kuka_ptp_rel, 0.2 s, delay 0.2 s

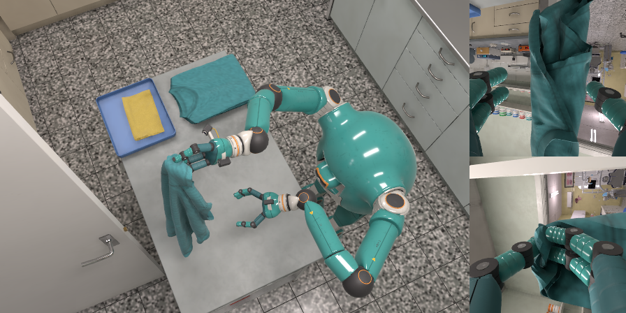R joints 143 38 -68 54 -154 55 62, 682 -49 763, 95 -1 30, 30 0 -95, 1, tips 0 -12 144, 12 6 144, -12 6 144. L joints 117 62 -75 130 40 -70 -3, 535 11 314, 86 -37 -36, 39 92 0, 84, tips 0 50 145, 12 -50 147, -12 -51 147. Torso joints 445. Base. Camera 730 415 1794, -16 -37 -92, -90 43 -1

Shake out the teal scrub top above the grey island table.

R: PTP_REL {A1 0.24, A2 -0.29, A3 -0.02, A4 -0.39, A5 0.03, A6 -0.05, A7 -0.14}
R: GRIP(0.0)
L: PTP_REL {A1 1.68, A2 -7.05, A3 -0.50, A4 -6.55, A5 0.63, A6 -5.00, A7 1.72}
L: GRIP(77.0)
L: SET_middle({middle_x 0.0, middle_y 1.2, middle_z -0.1})
